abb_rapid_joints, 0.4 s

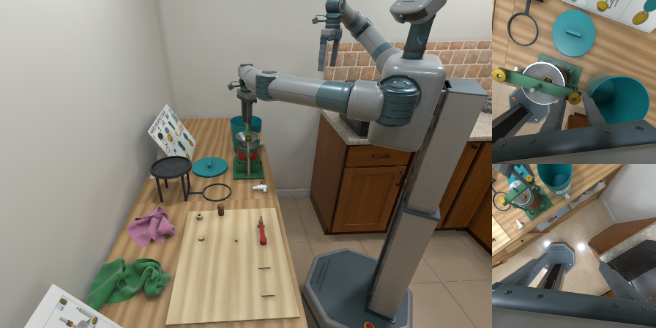R joints 121 56 -79 127 -54 107 -91, 395 -274 515, 0 0 -100, -19 -98 0, 128. L joints 90 -3 -93 50 -89 87 -70, 731 -67 239, 0 0 -100, 84 -54 0, 40. Torso joints 852. Base. Camera 93 1114 771, 41 -76 -51, -88 -47 -1
T_ROB_R: MoveAbsJ [120.6,55.7,-79.4,126.5,-53.7,107.0,-91.2], vmax, fine, tool0;
T_ROB_R: g_MoveTo 128.0;
T_ROB_L: MoveAbsJ [89.7,-3.3,-93.0,49.6,-88.7,87.4,-70.1], vmax, fine, tool0;
T_ROB_L: g_MoveTo 40.4;
Set_torso [852.2];
Set_base [0.0,0.0,0.0];

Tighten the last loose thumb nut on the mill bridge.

T_ROB_L: MoveAbsJ [89.9,-3.4,-93.3,49.3,-88.3,87.4,-11.7], vmax, fine, tool0;
Set_base [0.1,0.0,0.0];
